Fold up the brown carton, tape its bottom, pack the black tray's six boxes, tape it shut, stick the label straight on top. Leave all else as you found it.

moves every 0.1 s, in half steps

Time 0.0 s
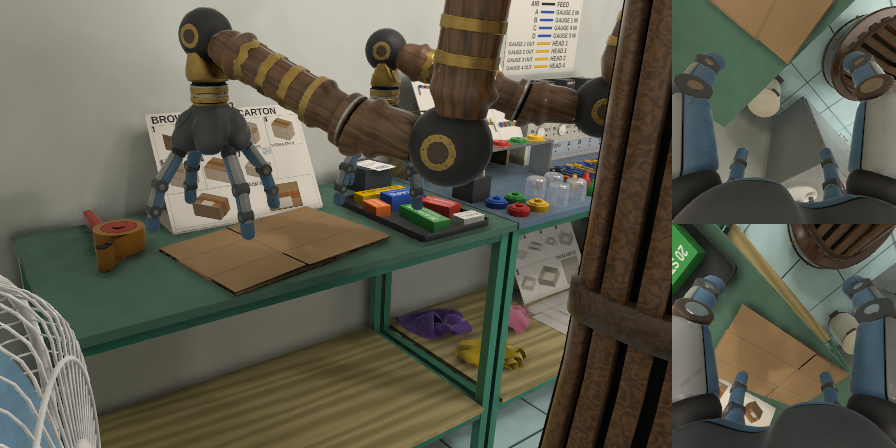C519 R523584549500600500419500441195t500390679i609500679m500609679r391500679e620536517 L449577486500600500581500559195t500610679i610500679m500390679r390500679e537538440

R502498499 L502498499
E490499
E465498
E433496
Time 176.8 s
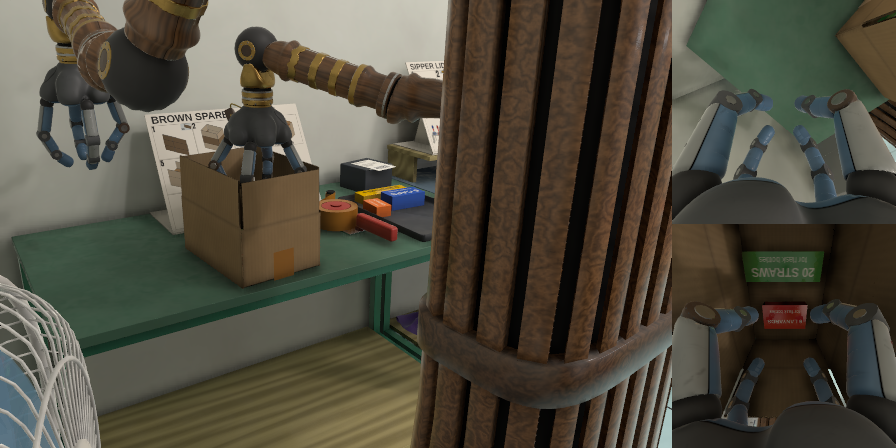C519 R460581536497600502599503488102t500439678i562500679m500561679r439500679e558530496 L378564532497600506583499556050t500535679i535500679m500465679r465500679e439515444

R506378505507500511500
R524398522507502511500
R540426543508502509500
R560458569506502505500
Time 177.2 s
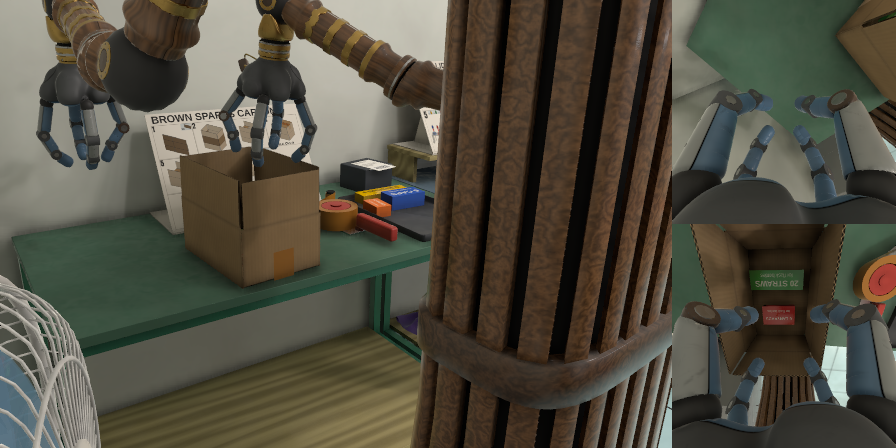C519 R466561543488599508598513488102t500439678i562500679m500561679r439500679e561531496 L378564532497600506583499556050t500535679i535500679m500465679r465500679e438515444

R575482589505504504500
R583496598503504500500
R586504600503504497500
R584512599501504496500
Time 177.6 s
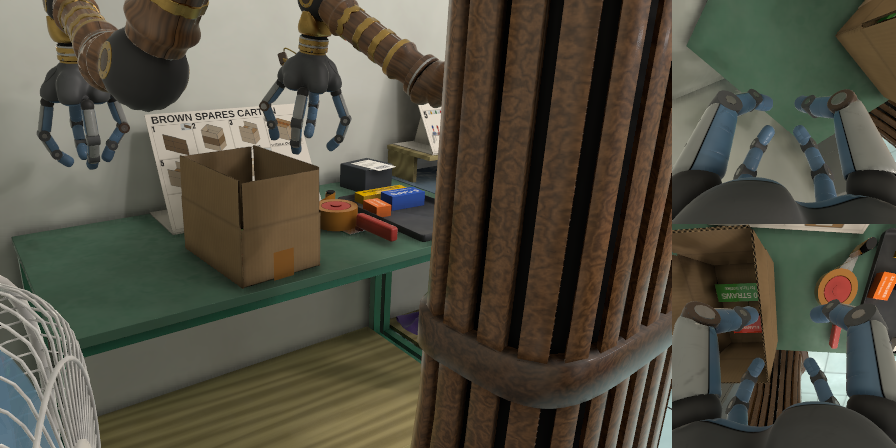C519 R484561565489599510598513485102t500439678i562500679m500561679r439500679e567532498 L378564532497600506583499556050t500535679i535500679m500465679r465500679e438515444

R581520597499504494500
R580528595495504493500
R580538595493506492500
R578542594493506492500
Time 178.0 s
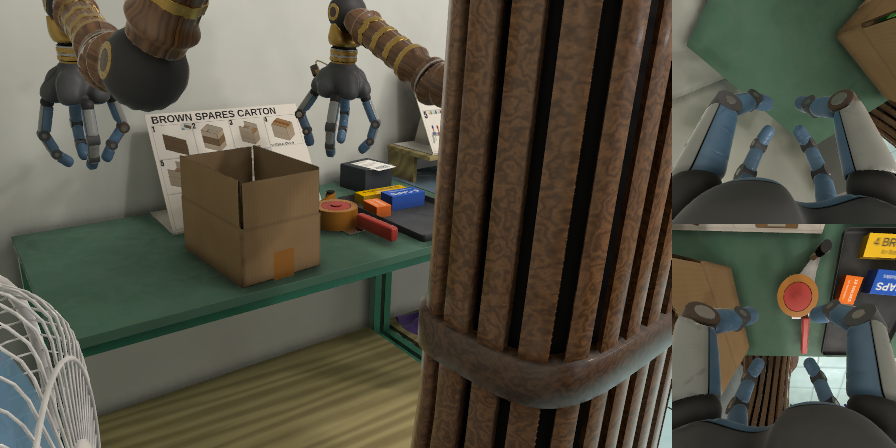C519 R502568587494600506598507481102t500439678i562500679m500561679r439500679e567531503 L378564532497600506583499556050t500535679i535500679m500465679r465500679e439515444

R579542593493504492500
R579542593493504492500
R578544591495504493500
R578544591499504494500
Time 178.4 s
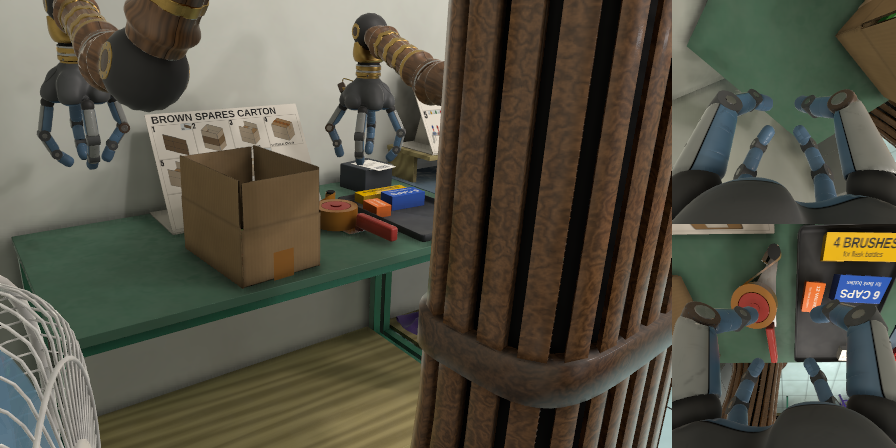C519 R517577605498600500598501479102t500439678i562500679m500561679r439500679e563528513 L378564532497600506583499556050t500535679i535500679m500465679r465500679e439515444

R578544591501504496500
R578546591501504498500
R576546590
R573544588504502498500
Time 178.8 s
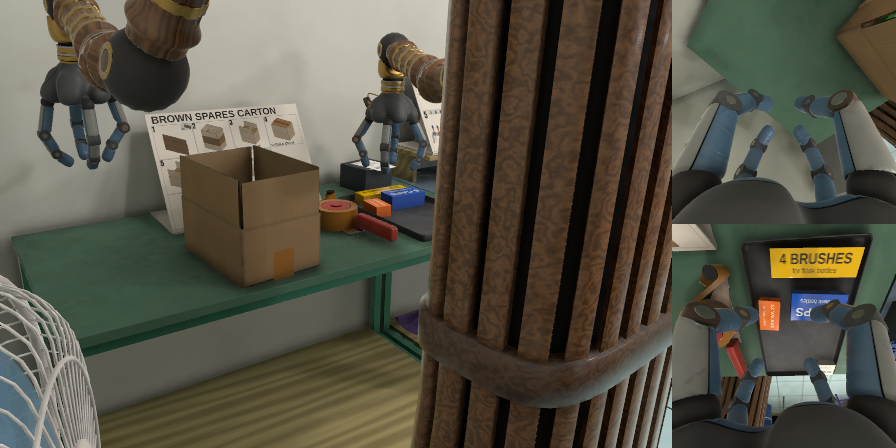C519 R537589628500600498597500476102t500439678i562500679m500561679r439500679e561524525 L378564532497600506583499556050t500535679i535500679m500465679r465500679e439515443

R567540580504504498500
R550528559
R531516535
R514506514
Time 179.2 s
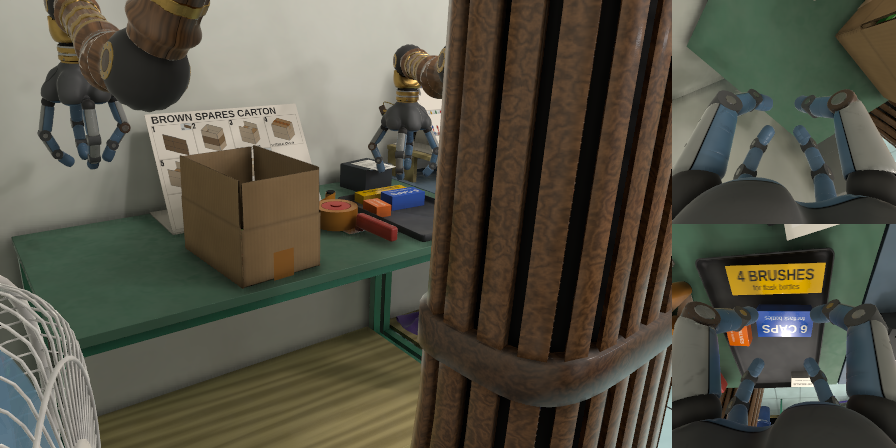C519 R546596640500600498597499475102t500439678i562500679m500561679r439500679e561519536 L378564533497600506583499556050t500535679i535500679m500465679r465500679e439515443

hold
hold
hold
R500508500
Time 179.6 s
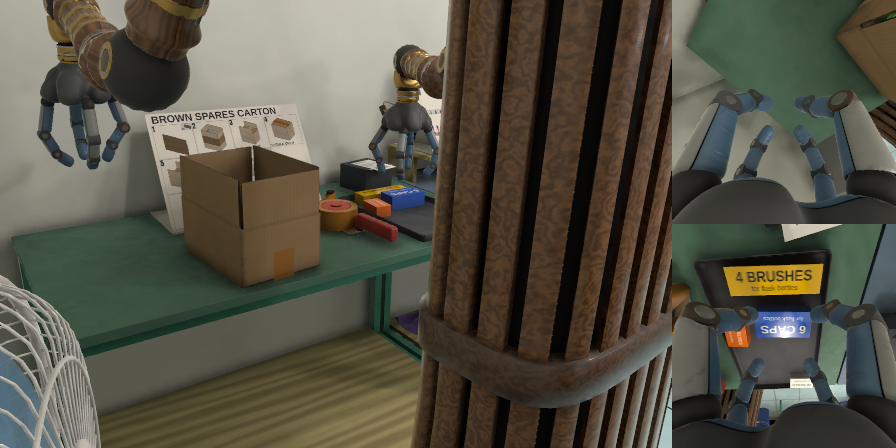C519 R546596640501600500597499475102t500439678i562500679m500561679r439500679e562519536 L378564532497600506583499556050t500535679i535500679m500465679r465500679e439515443

R501520498
R500534497
R499546494502502501500
R499548494
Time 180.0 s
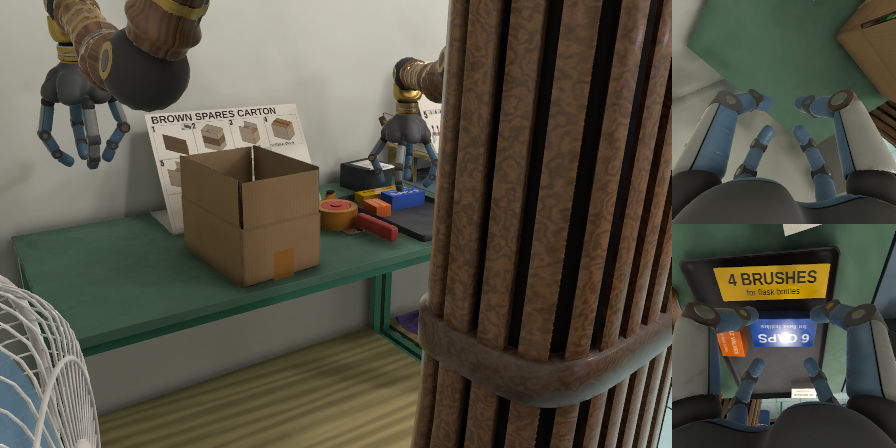C519 R546603640500600500597499474102t500439678i562500679m500561679r439500679e562519537 L378564533497600506583499556050t500535679i535500679m500465679r465500679e439515444

R499544494
R500530497
R500516497
R500506497
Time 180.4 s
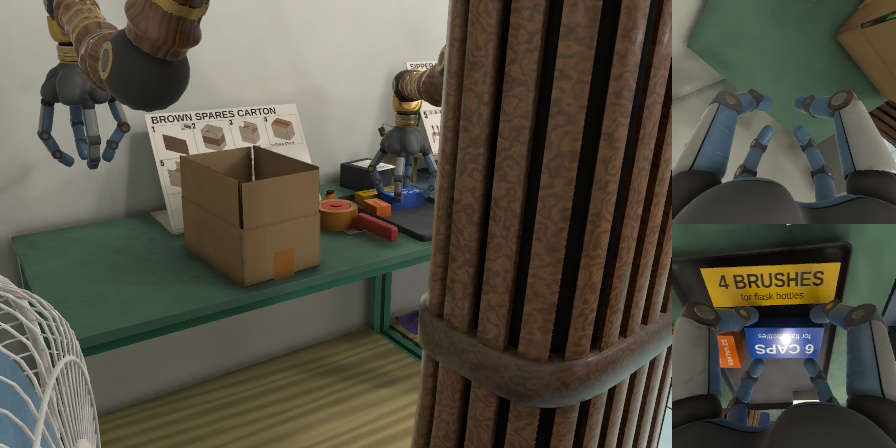C519 R546611639500600500597500474102t500439678i562500679m500561679r439500679e562519538 L378564533497600506583499556050t500535679i535500679m500465679r465500679e439515444

R500500497500500500500
hold
R501498498
Rt500502501i497500500m500497500r502500501
Rt500504501i494500500m500495500r505500501
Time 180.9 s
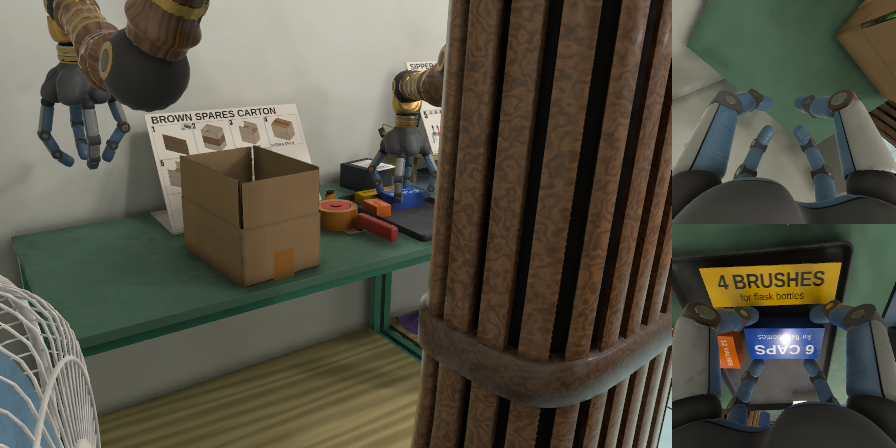C519 R546611639500600500597500474102t500439678i561500679m500561679r439500679e562519538 L378564533497600506583499556050t500535679i535500679m500465679r465500679e439515444

Rt500504500m500495500r505500500
Rt500505500i494500500m500495500r506500500
Rt500506500i494500500m500495500r506500500
Ri494500500m500495500r506500500
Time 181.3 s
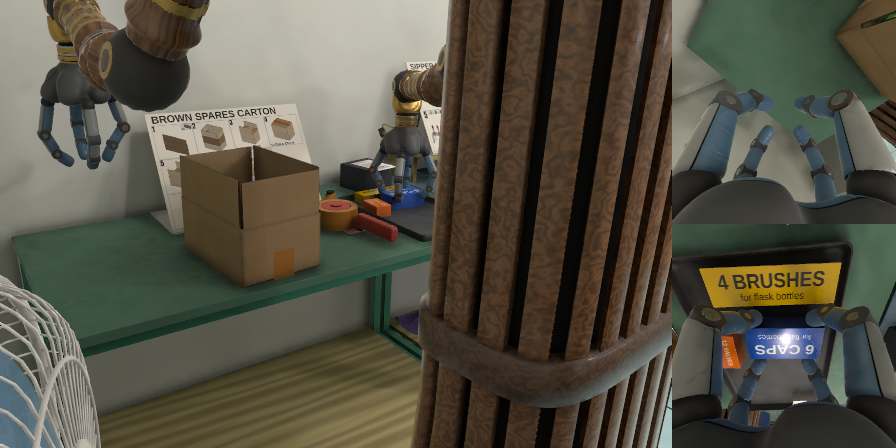C519 R546611639500600500597500474090t500445679i554500679m500555679r445500679e562519538 L378564533497600506583499556050t500535679i535500679m500465679r465500679e439515444

Rt500505500i494500500m500495500r506500500
Rt500506500i494500500m500495500r506500500
Rt500502499i497500499m500498499r502500499
Rt500504499i493500498m500494498r507499498
Rt500506497i489501496m500489496r511499496
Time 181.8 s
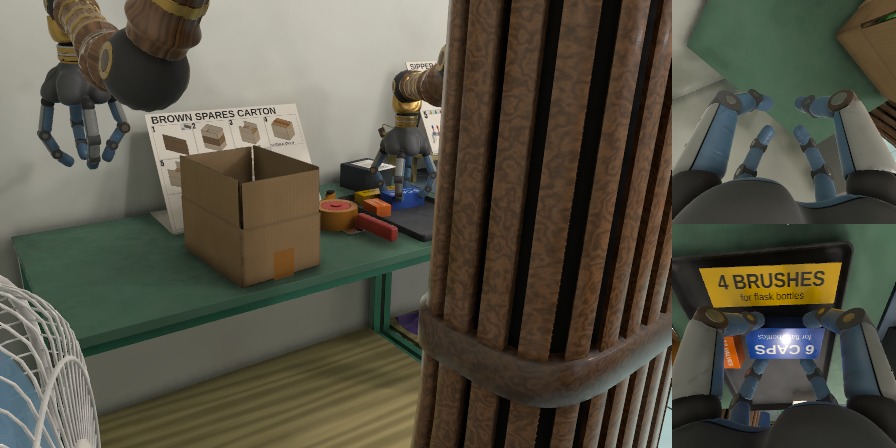C519 R546611639500600500597500474083t500449679i550500679m500552679r449501679e562519538 L378564533497600506583499556050t500535679i535500679m500465679r465500679e439515443

Rt500508497i488501496m501487496r513499496
hold
R501494498t500508498i492503498m503489498r509497498
R500484497m504492499r508495498
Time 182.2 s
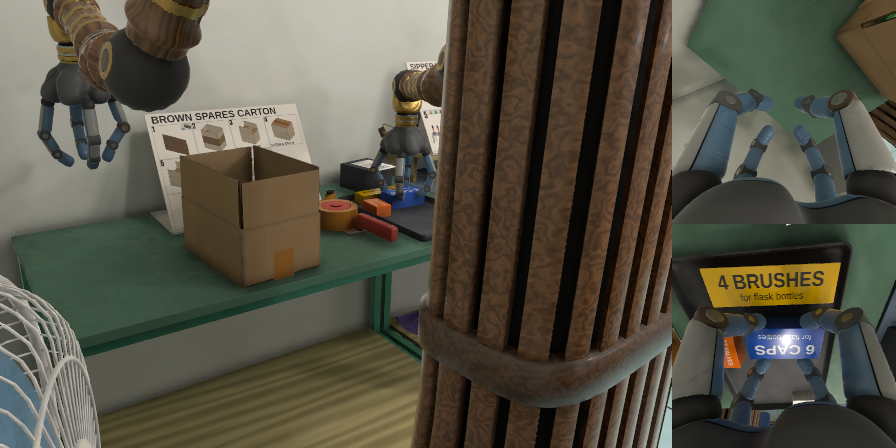C519 R546611639500600500597500474075t500452678i546498678m498547677r454503678e562519538 L378564533497600506583499556050t500535679i535500679m500465679r465500679e439515443

R501468496i492505498
R498446493
R491428485
R475422467500498500500i492506498m505493498r507494498
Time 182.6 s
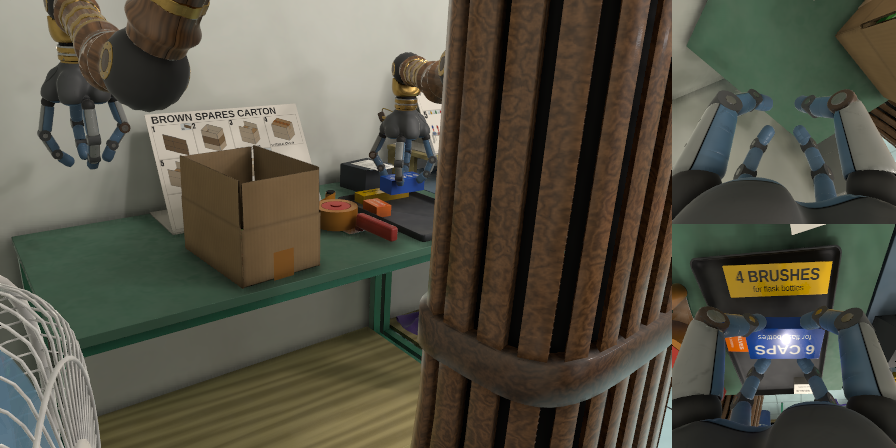C519 R544598637500600501597500474075t500453678i546498678m497547678r453503678e562520534 L378564533497600506583499556050t500535679i535500679m500465679r465500679e439515443

R459424446
R443430428498498499500m507493497r508492497
R431434416497496500500
R430436412497496500500i492507497m508492497r509491497
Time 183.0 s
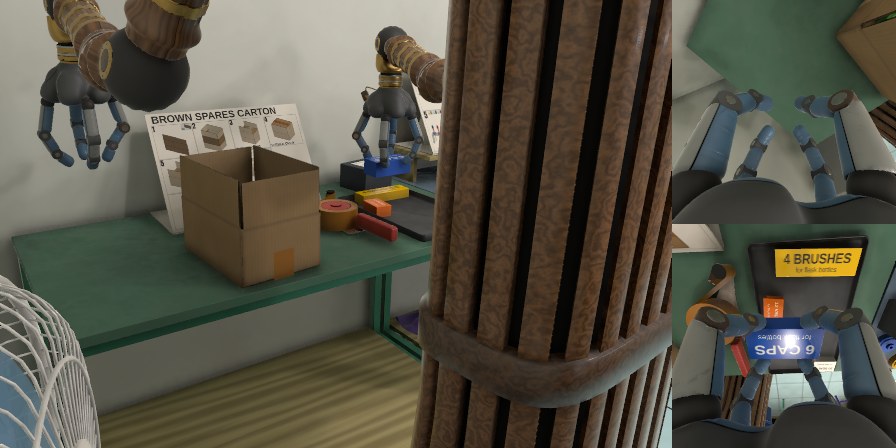C519 R531582621500600501597500477075t500452678i546498678m497547678r453503678e562525522 L378564532497600506583499556050t500535679i535500679m500465679r465500679e439515444

R430438412499496502500
R429440409500496503500i491508497m508493498
R428442408503496505500
R426446407507496508500
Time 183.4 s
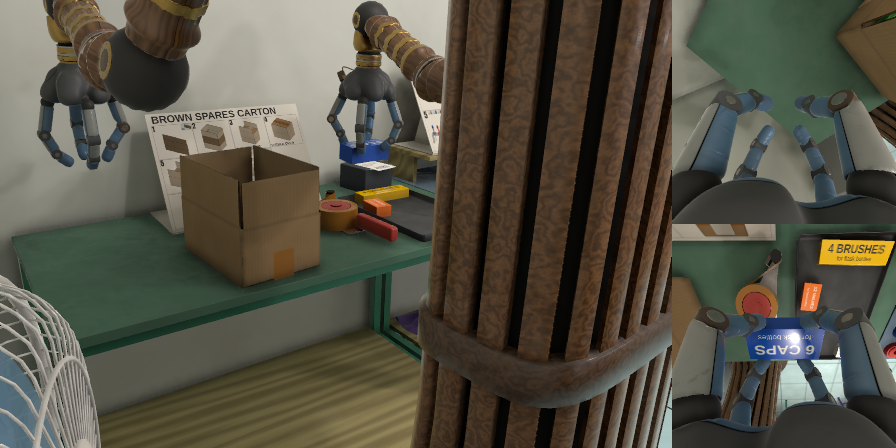C519 R515569601497600505598504480075t500452678i546498678m497547678r453503678e564529511 L378564532497600506583499556050t500535679i535500679m500465679r465500679e439515444

R427450405507496511500
R427450405508496512500i492509498m509492498
R427450405510496510500
R426454404507496511500
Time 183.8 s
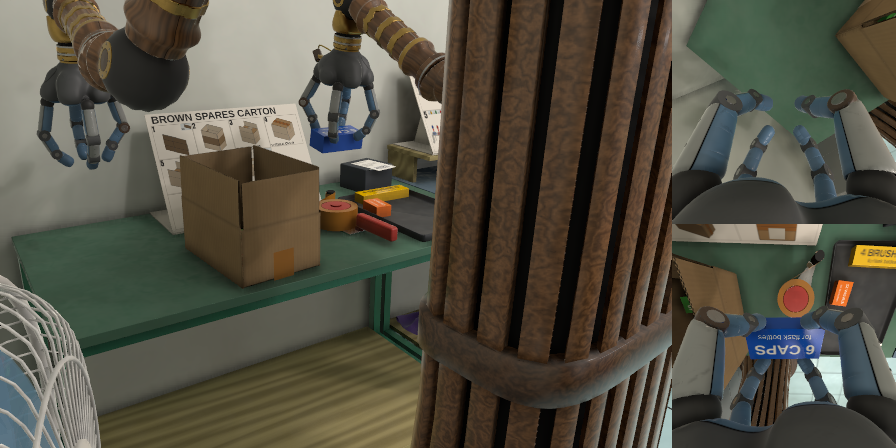C519 R500559583490599512598512483075t500452678i547498678m498547678r453503678e569532501 L378564532497600506583499556050t500535679i535500679m500465679r465500679e438515444

R426458404507496511500
R424466403504496508500
R421476403501496506500
R420484402497496503500
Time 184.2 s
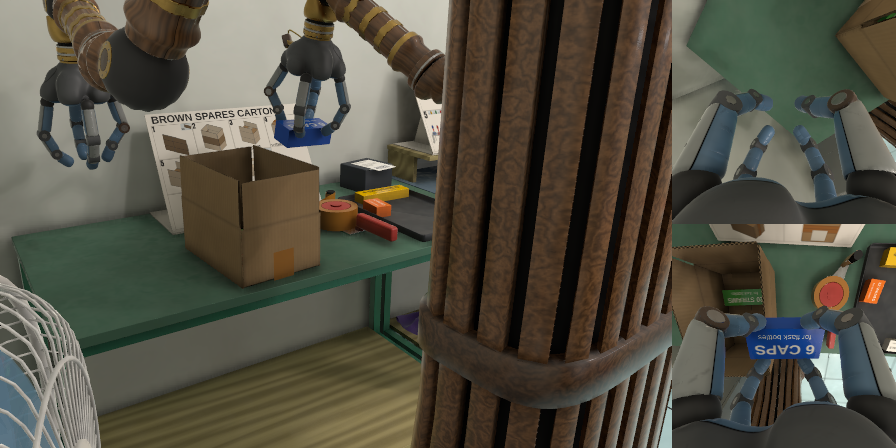C519 R480552559484597516597518486076t500452678i547498678m498547678r453503678e569532497 L378564532497600506583499556050t500535679i535500679m500465679r465500679e438515444

R421488400495494503500
R425494406
R433502415494496501500
R449524436491496495500
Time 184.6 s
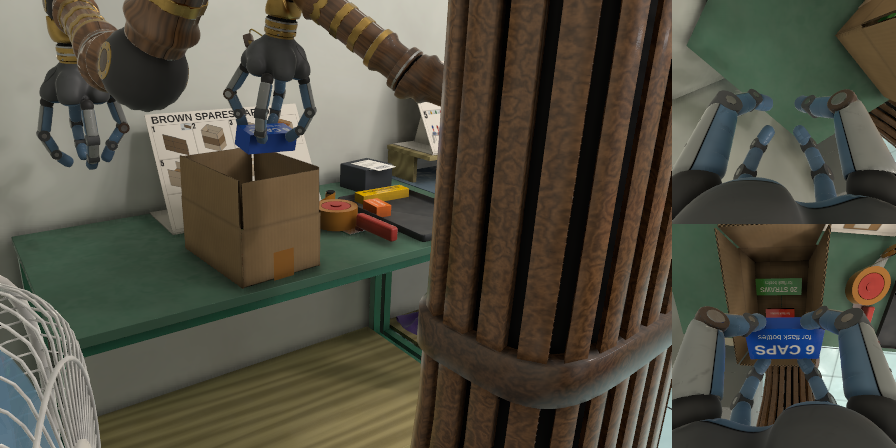C519 R464552539484598512598518489076t500452678i547498678m498548678r453503678e562531496 L378564532497600506583499556050t500535679i535500679m500465679r465500679e438515444

R469552459490498490500
R485578483490498487500
R498596496489498486500
R503604503490500487500
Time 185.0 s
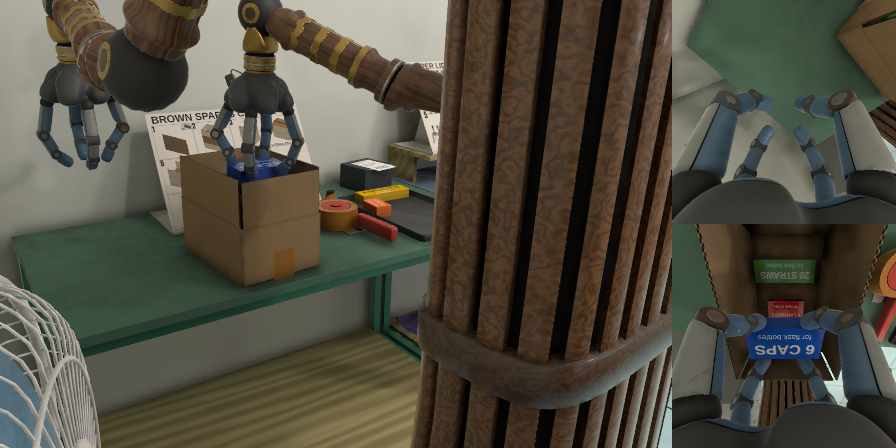C519 R460571535495600504599505489076t500452678i547498678m498548678r453503678e558530496 L378564532497600506583499556050t500535679i535500679m500465679r465500679e439515444

R503606503492500491500
R504606501494500495500
R504600501497500497500
R504584501
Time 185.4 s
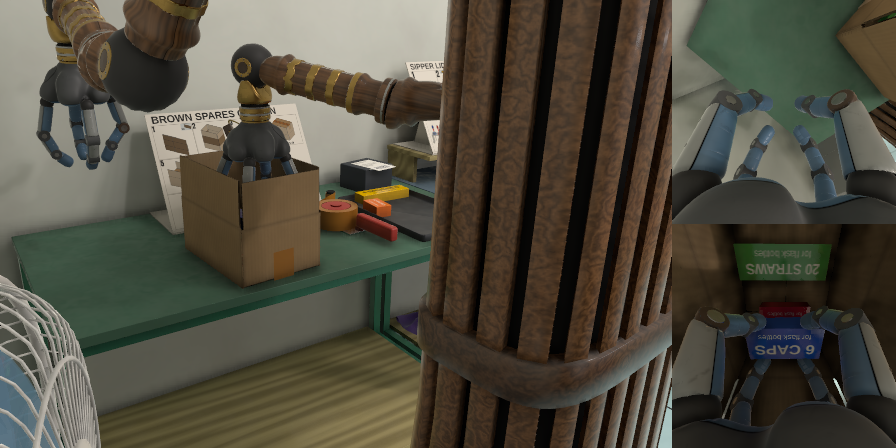C519 R460594535501600500599499488076t500452678i547498678m498548678r453503678e557530497 L378564532497600506583499556050t500535679i535500679m500465679r465500679e439515444

R504562501
R506538502
R505518504
hold
